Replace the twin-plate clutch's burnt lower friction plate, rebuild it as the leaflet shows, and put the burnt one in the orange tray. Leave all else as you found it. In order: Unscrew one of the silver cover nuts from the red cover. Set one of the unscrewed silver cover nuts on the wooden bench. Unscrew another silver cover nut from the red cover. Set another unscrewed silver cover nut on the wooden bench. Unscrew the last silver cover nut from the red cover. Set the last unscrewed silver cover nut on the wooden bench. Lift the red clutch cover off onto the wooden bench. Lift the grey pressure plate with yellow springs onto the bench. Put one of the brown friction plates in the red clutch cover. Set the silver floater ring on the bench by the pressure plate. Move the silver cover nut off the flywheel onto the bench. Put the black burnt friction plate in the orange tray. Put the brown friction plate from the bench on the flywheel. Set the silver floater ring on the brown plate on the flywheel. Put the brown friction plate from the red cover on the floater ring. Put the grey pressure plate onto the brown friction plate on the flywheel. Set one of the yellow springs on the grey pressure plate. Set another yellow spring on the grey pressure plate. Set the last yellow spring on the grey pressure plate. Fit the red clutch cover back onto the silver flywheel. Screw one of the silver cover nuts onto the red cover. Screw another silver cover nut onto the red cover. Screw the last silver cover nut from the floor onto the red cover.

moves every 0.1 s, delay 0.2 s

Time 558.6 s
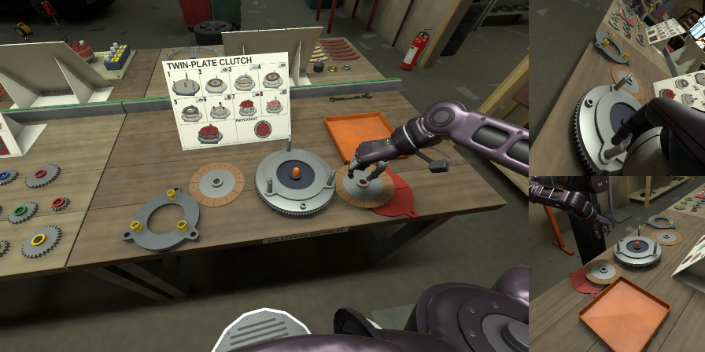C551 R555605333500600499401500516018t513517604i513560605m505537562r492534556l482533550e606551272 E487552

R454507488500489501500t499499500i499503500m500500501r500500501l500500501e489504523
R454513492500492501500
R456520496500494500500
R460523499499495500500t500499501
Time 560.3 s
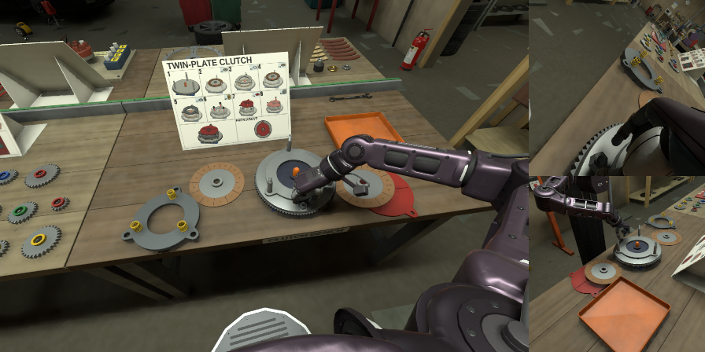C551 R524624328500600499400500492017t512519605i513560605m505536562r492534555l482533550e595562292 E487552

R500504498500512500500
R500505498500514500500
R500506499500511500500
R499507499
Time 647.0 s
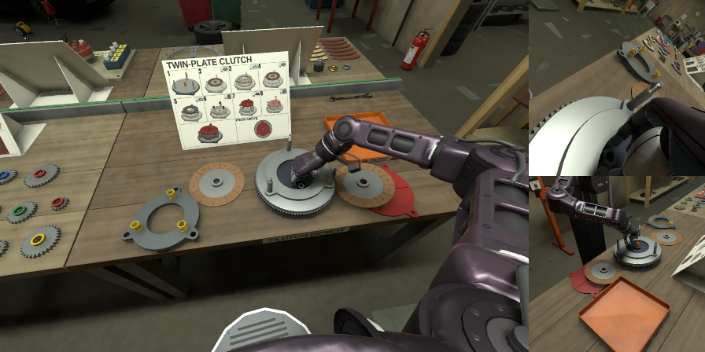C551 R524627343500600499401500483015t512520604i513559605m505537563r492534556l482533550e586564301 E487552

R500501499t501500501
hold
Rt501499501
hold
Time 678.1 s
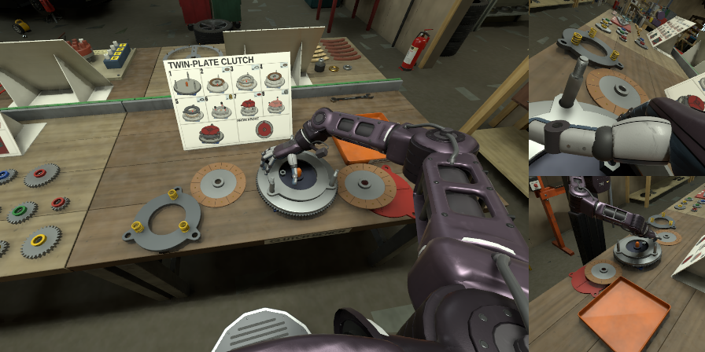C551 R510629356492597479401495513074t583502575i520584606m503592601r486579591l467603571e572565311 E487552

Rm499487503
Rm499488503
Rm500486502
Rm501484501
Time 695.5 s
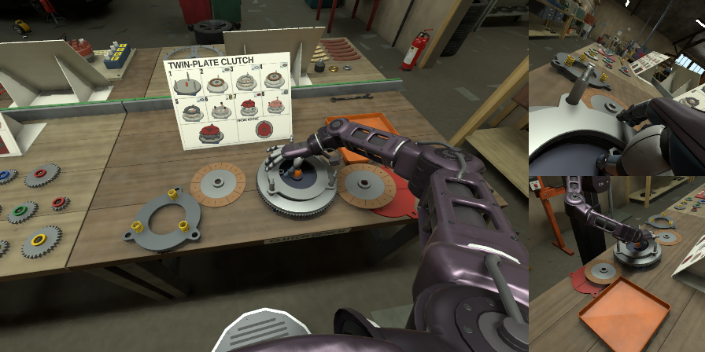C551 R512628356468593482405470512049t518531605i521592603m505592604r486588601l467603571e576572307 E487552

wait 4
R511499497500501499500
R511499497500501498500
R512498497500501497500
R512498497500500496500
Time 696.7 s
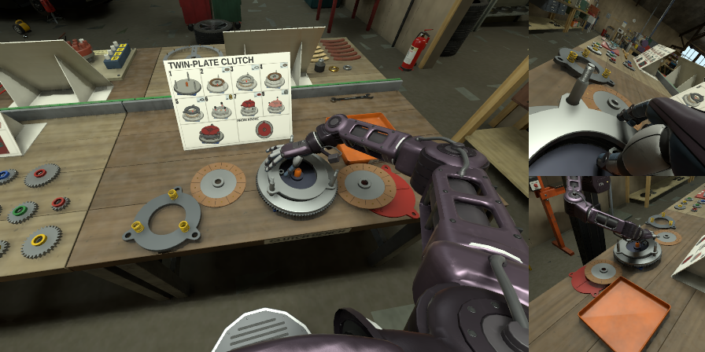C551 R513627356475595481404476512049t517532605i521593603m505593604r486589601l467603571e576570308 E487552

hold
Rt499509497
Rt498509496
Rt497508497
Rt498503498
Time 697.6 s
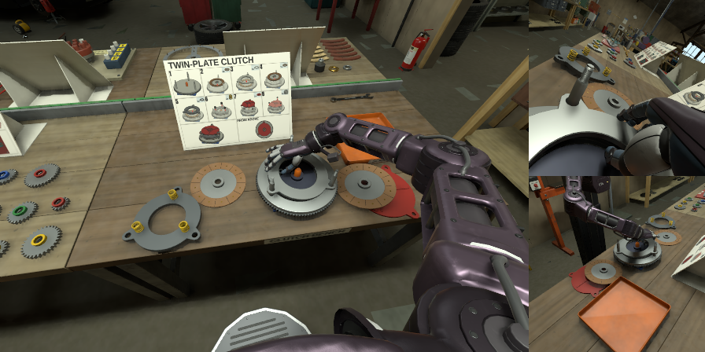C551 R513627355476595481403478512040t514541601i521593603m505594604r486589601l467603571e576569308 E487552

hold
R511501497500500499500
R511501497500500498500
R511501497500501498500
R511502497500501497500
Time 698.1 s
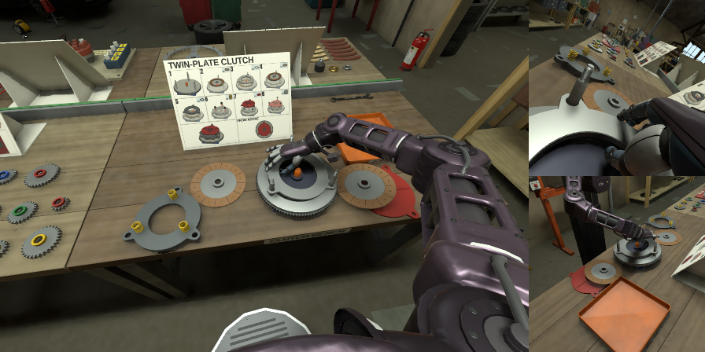C551 R513627356477595481403479512040t514541601i521593603m505594603r486589600l467603571e576569308 E487552

R511503497500501497500
R511503497500500497500
R511504497499500497500
R511504497499500496500
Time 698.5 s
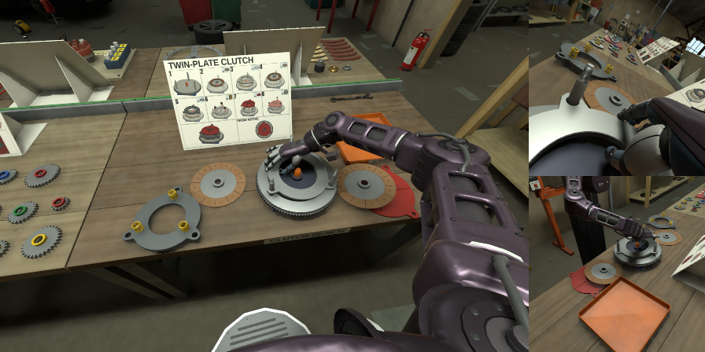C551 R513627356480596481402482513040t514541601i521593603m505594603r486590600l467603571e576568309 E487552

hold
hold
hold
Rt499500501
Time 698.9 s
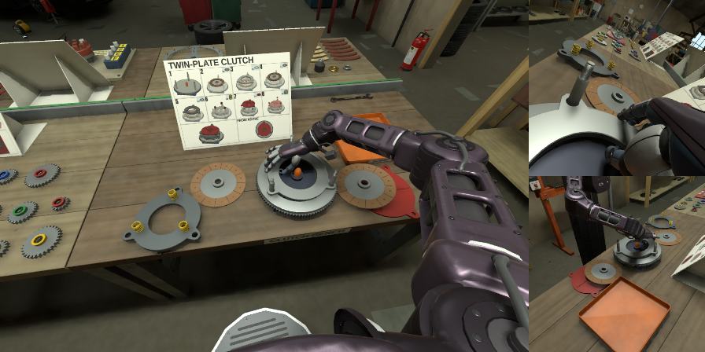C551 R513628356483596480402485512040t514541601i521593602m505595603r486590600l467603571e575568309 E487552

Rt499499501
Rt499499501
R510501497500501498500
R510501497500501495500
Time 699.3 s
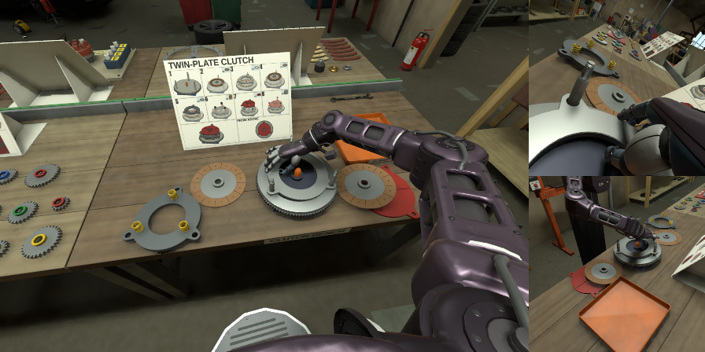C551 R513628356483596480402485512040t514541602i521593603m505595603r486590600l467603571e575568309 E487552

R510501497499501492500t499499499
R510502497499500491500t499500499
R509503497499500490500
R509504497499500489500t501501500
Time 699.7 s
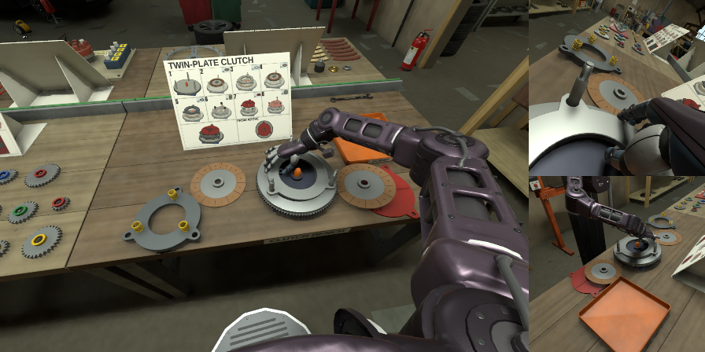C551 R513627356491597479401493513041t514540601i521594602m505595603r486590600l467603571e574565311 E487552

R509505497498500489500
R510506497498501491500
R506506498499501492500
R500505500499500493500
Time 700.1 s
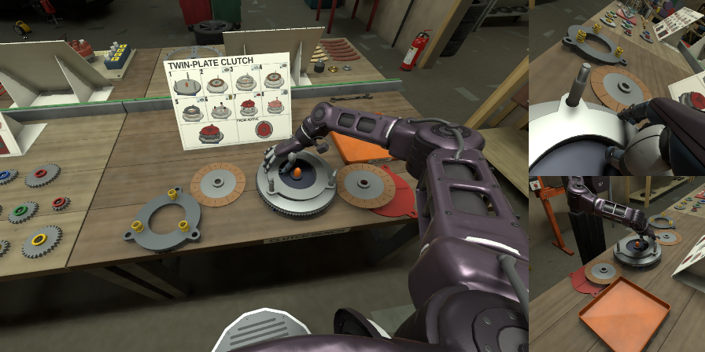C551 R512626356501598478401503512040t514541601i522593602m506594603r487590600l467603571e572563313 E487552

R495503501e487495508
R492501502m501490502
R490497502500501499500i499495502m502493500r502491501
R490493502500501503500t499500500i499498501r503494500
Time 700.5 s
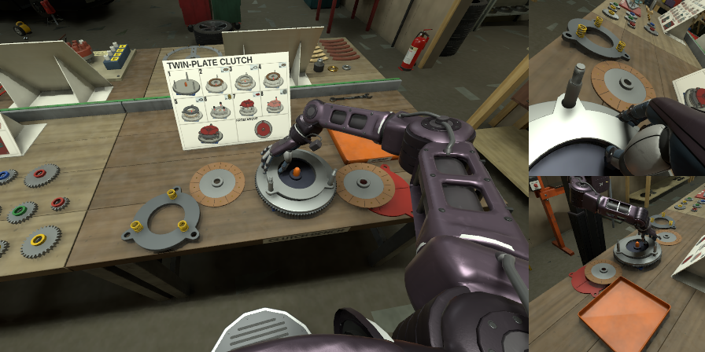C551 R509626357506597477401509512034t515541601i521588605m506587604r488582601l467603571e567561315 E487552

R490491502501500504500t499502499m502496499r503495499
R493494500501500503500t499507497m502495499r503492499
Rt500509495
R498500499t501511494r501496500
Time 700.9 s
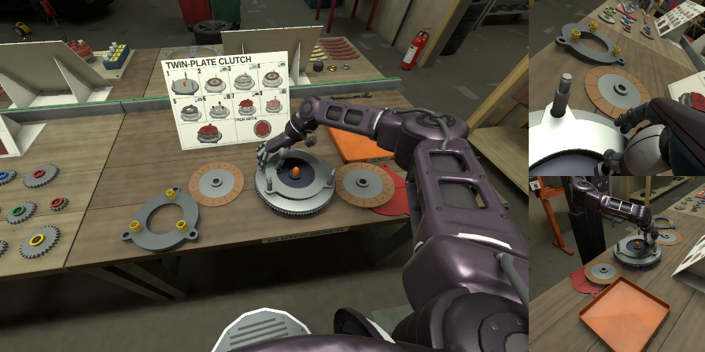C551 R505623358503597478401505513033t514537603i520585606m509580604r492573601l467603571e564560316 E487552

Rt501512494r501496500
R499499499t501502499r501496499
R500494498t500496503
R500488498t500494504r501497499
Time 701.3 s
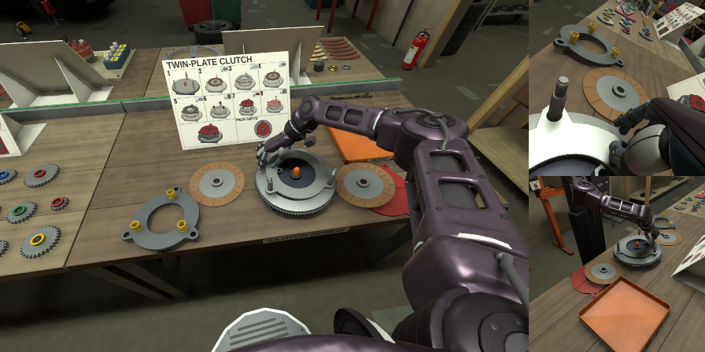C551 R505623358502597478401505513021t514548598i520584606m510578603r493568601l467603571e565560316 E487552

R500485498t500495503r501497500
R500486499500501500500
R503491498501507499500
R507497497501514499500
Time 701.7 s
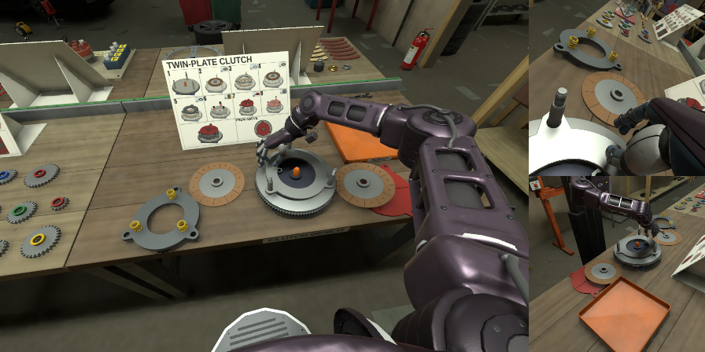C551 R505618358502598478401505513027t514542601i520584606m510578603r494565600l467603571e566558316 E487552

R510500496502518499500
R510500496502519500500e521490489
R509500496502519500500
R509500496502519500500
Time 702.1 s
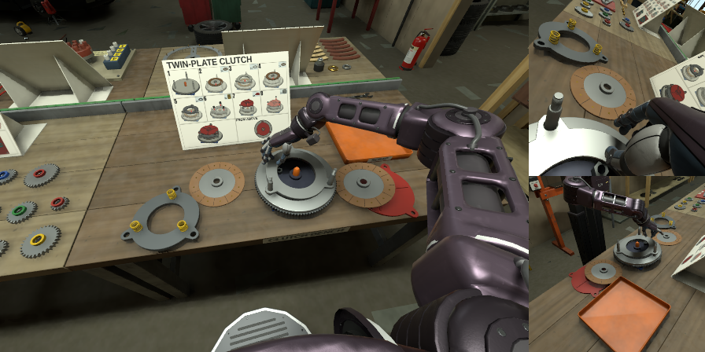C551 R508618357499598480405506532027t514541602i520584606m510578603r495564600l467603571e572556313 E487552

R509500495502518499500
R509500495503518499500
R508501496502519499500
R508500496502519500500
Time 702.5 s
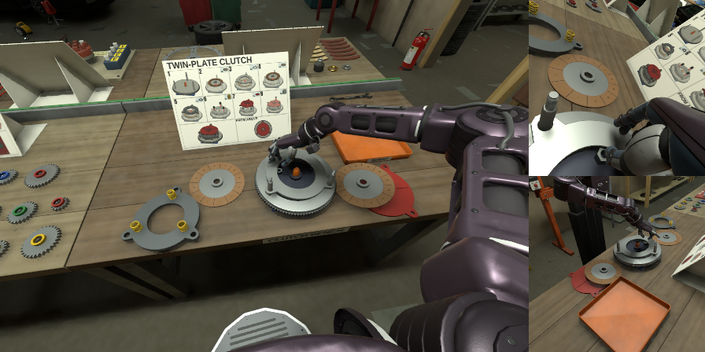C551 R513619356494599484419505559027t514541602i520584606m510578603r495564600l467603571e580551308 E487552

R507500496502519500500
R506500497502518499500e507493494
R505500497501518499500
R505500498501519498500
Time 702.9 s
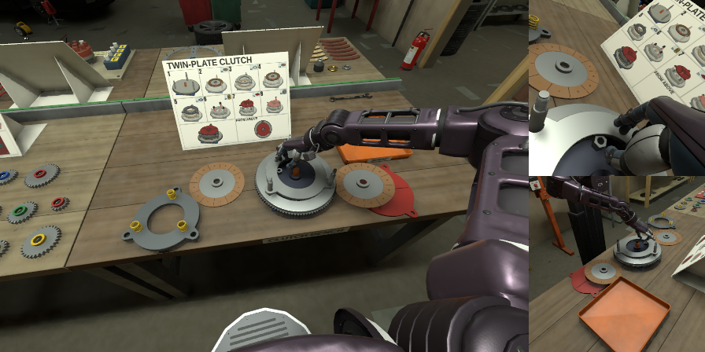C551 R516619355491599489438503578027t514541602i520584606m510578603r495564600l467603571e584548305 E487552

R504500498501519498500
R503500498501519498500
R502500498501519498500
R502499498502519498500
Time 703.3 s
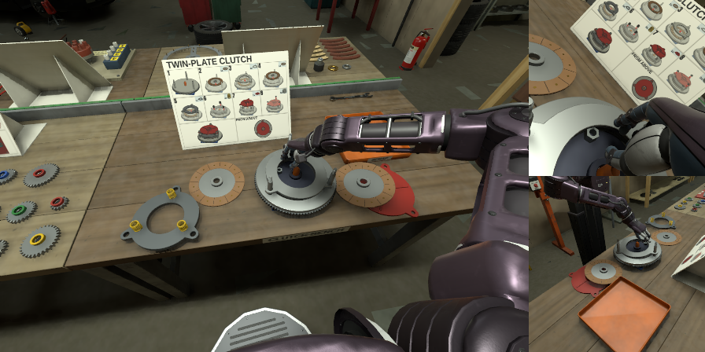C551 R518618355491599493461503592027t514541602i520584606m510578603r495564600l467603571e585549304 E487552

R502499498501519498500
R501499499501518498500
R501500498501518498500
R501500498502518498500e491500507
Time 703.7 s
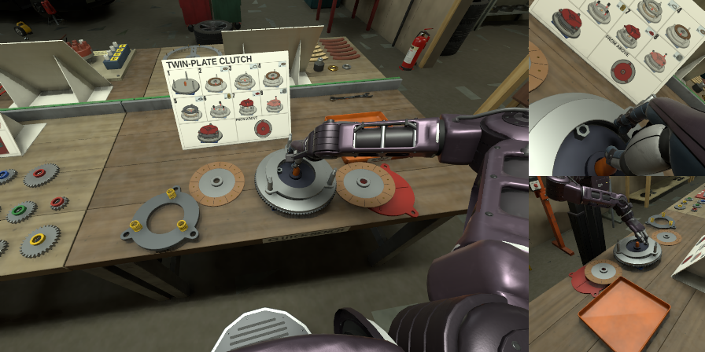C551 R519618354492600496487502599027t514541602i520584606m510578603r495564600l467603571e583551305 E487552

R501500498501519498500
R500500498501517498500
R500500499500511498500
hold
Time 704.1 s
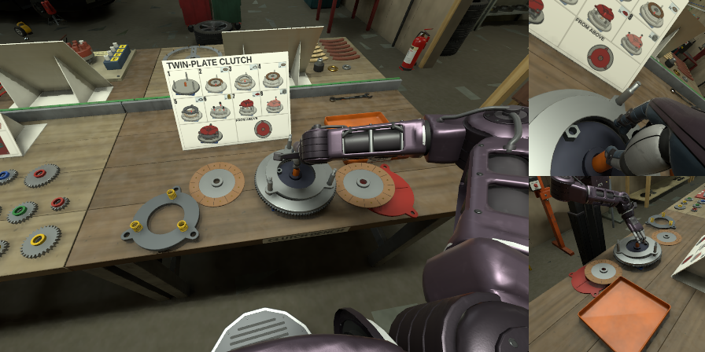C551 R520619354494600500510501600027t514541602i520584606m510578603r495564600l467603571e581551307 E487552

hold
hold
Rt499495502i498508497m494506502r495506502
Rt498480503i498512495m494512500r495516501
Rt499473503m495512500r496517500
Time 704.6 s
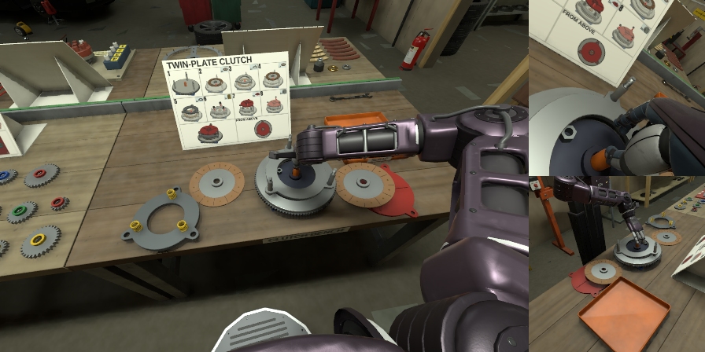C551 R520619354495600500516501599028t514541602i520585606m509578603r494564600l467603571e579552309 E487552

Rt499466502m498510500r499514499
Rt500474500m499507500r500509500
Rm500505500r500506500
Rt500493499r500506500
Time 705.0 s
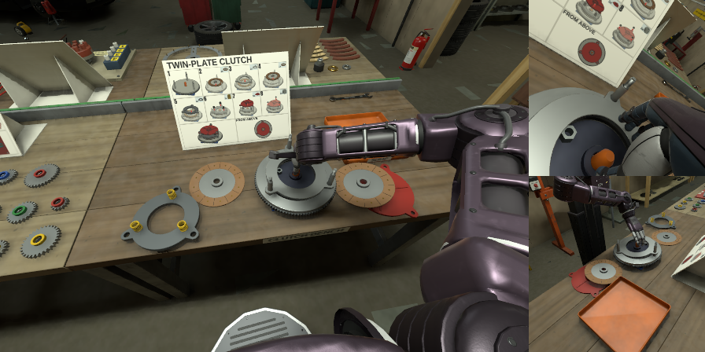C551 R520619354495600500516501599071t513510606i518593602m503593604r490583601l467603571e579552309 E487552

Rr499506500
hold
Rr500502500
hold
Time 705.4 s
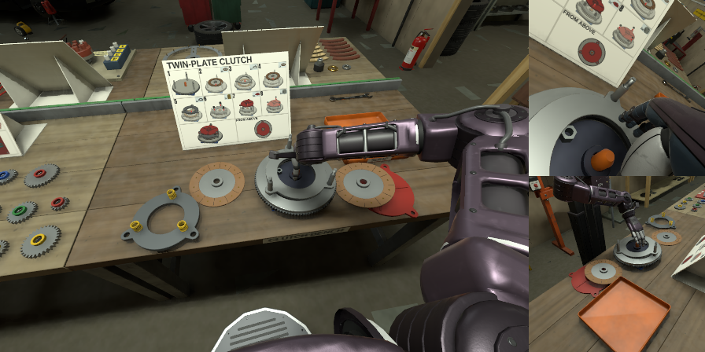C551 R520619354495600500516501599081t513499605i518594602m503596604r489593601l467603571e579552309 E487552

hold
R499500499
R499501499
R499502499
R500504499
R500505499
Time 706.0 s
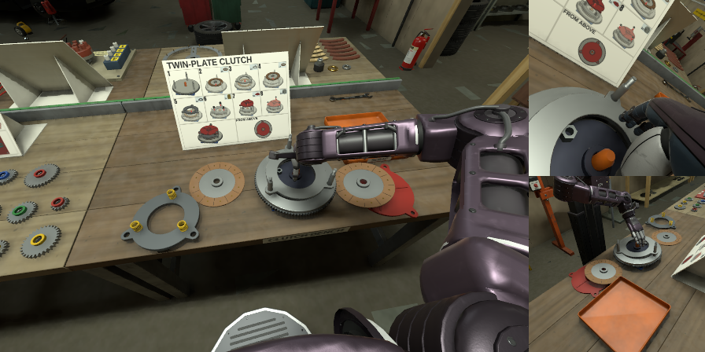C551 R520619354495600500516501599081t513499605i518594602m503596604r489593601l467603571e579552309 E487552

R500506499
R499507499
R499507498
R499507498
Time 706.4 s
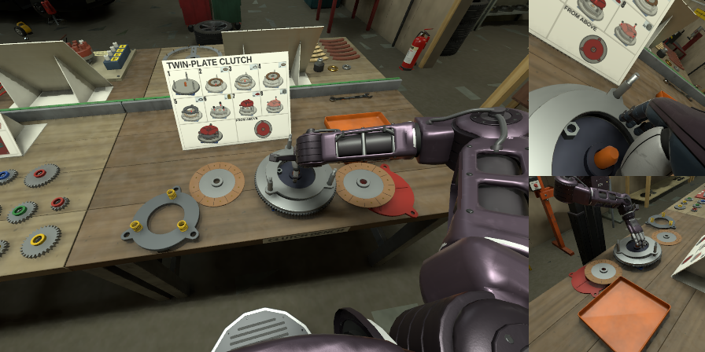C551 R520622354495600500516501599081t513499605i518594602m503596604r489593601l467603571e578554309 E487552

R499507499
R499508499
R499508498
R499507498
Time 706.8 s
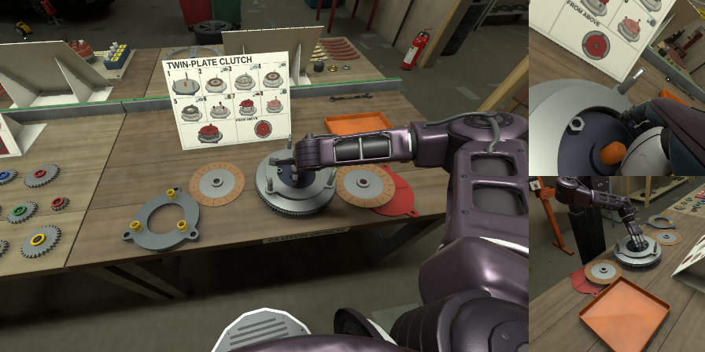C551 R520625354495600500516501599081t513499605i518595602m503596604r489593601l467603571e578555309 E487552

R499505499
R499505499
R499504499
R499503499
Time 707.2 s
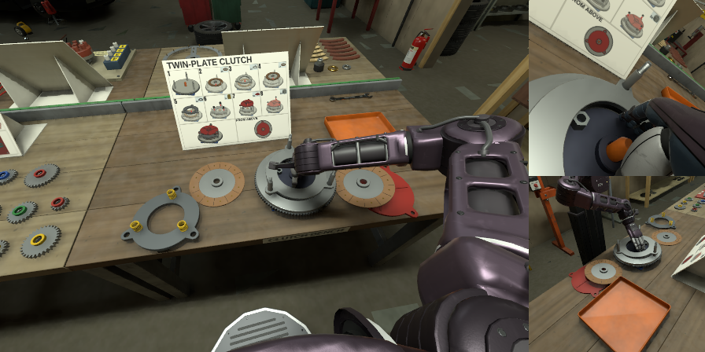C551 R520628354495600500516501599081t513499605i518595602m503596604r489593601l467603571e577557309 E487552

hold
R500502500t500501500m500501500
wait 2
Rt499500500i501506497m500505499r499504498
Rt500501500m500509498
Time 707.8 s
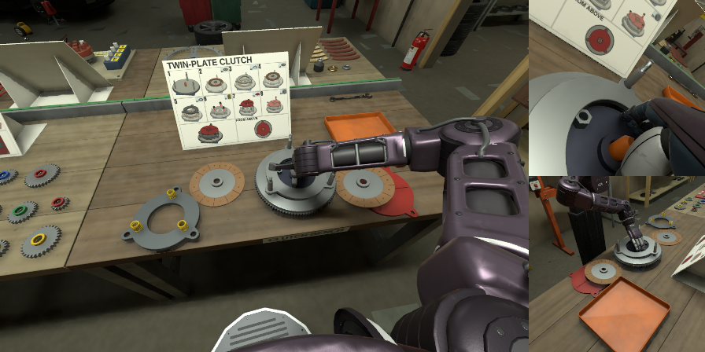C551 R520629354495600500516501599081t513498604i518595602m503597604r489593601l467603571e577557310 E487552

Rm500509497
Rm500502499
Rm500500498r500501500
Rt501501500m500499498
Rt501500500m500498498
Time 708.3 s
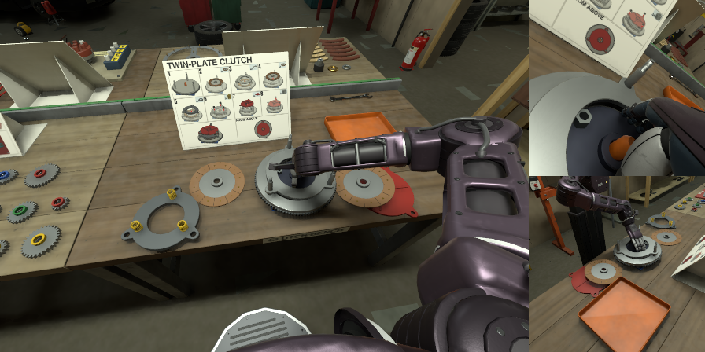C551 R520629354495600499516501599081t512498604i519601599m503602603r489597599l467603571e577557310 E487552

Rt502499500m500499500
Rm500500501
R499501499m500501502
Rm500501502
Rt505499499m500502501
hold
R499501499501500500500m500501499
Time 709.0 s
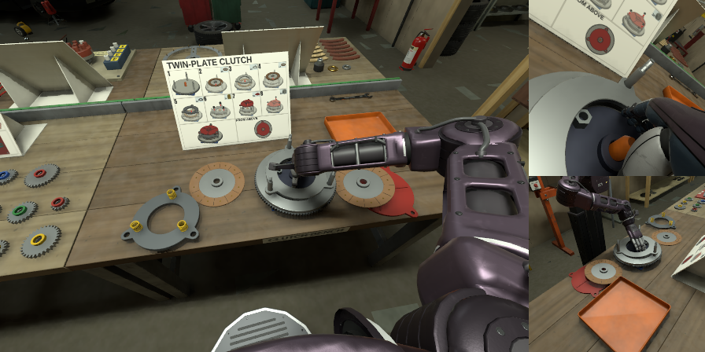C551 R520629354495600500516501599081t513498604i519601599m503601604r489597600l467603571e577557309 E487552

R499502499502500500500t505501500m500499499
Rt505502500m500499498
Rm500499498
R499503499m500500499
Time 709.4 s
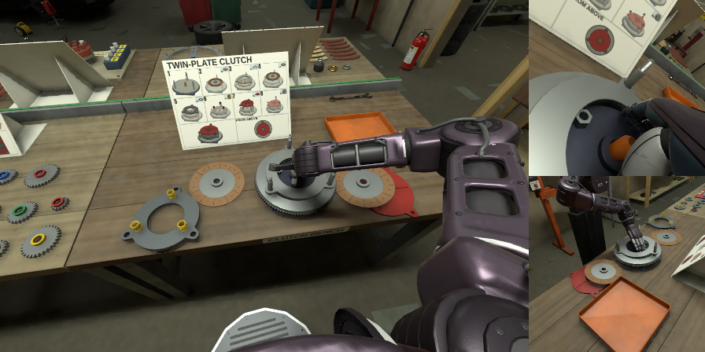C551 R520629354495600501516500599081t516496603i519601599m503601603r489597600l467603571e577558309 E487552

Rt505502501m500500501
hold
Rt510493499i501508495m500508497r499508496
Rt517485494i502507495m500518490r498517489
Rt519485492i503507495m500518489r497517489
R498503500502501499500t519480490i504507495m501518489r495517489
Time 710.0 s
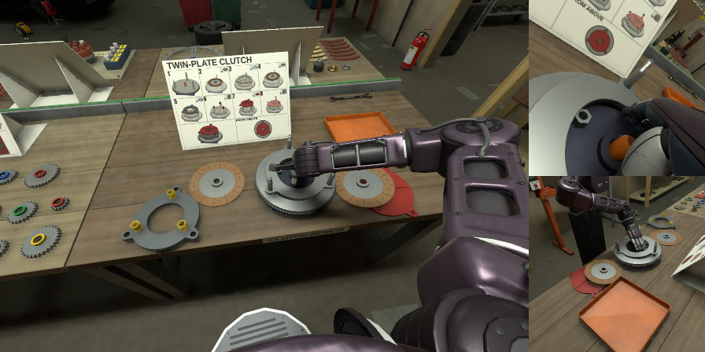C551 R520629354495600501516500599081t519496604i519601598m503602602r489598599l467603571e577558309 E487552

Rt516477490i505507495m500518489r492516489
Rt514477490m499518489r489516488
Rt514475489i504507495m498518488r486515488
Rt515474488m497518488r485515488
